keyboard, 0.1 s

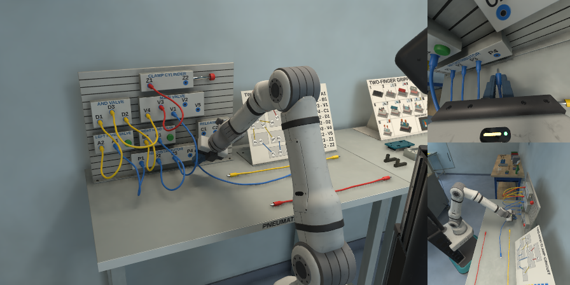R -61 537 1183, -55 69 47, 83 43 34, 12. Base. Camera 606, 0 37 93, 100 0 0

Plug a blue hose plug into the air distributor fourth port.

> a3 w6 x12
